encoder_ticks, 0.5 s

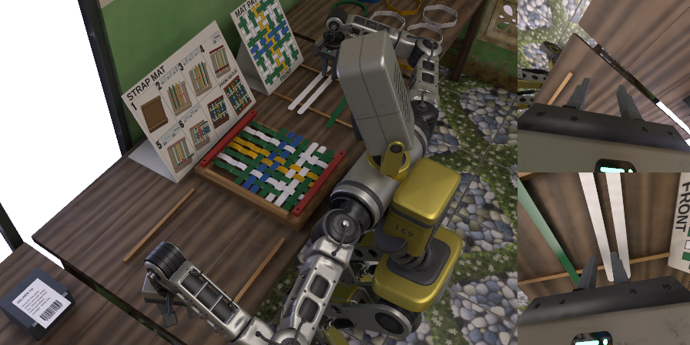R joints 88 73 -78 91 -90 100 -74, 432 -434 52, 0 1 -100, 100 2 0, 25. L joints 110 105 -84 104 91 -115 -62, 257 537 107, 0 -1 -100, 88 48 0, 50. Torso joints 235. Base. Camera -202 878 1206, 38 -53 -76, -82 -58 0
3051,2879,1160,3080,1023,3187,1208,25,3299,3237,1088,3229,3088,734,1346,50,235,0,0,2048

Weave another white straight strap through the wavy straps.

3042,2892,1135,2956,1002,3151,1071,25,3297,3239,1084,3231,3087,739,1346,50,237,0,0,2048
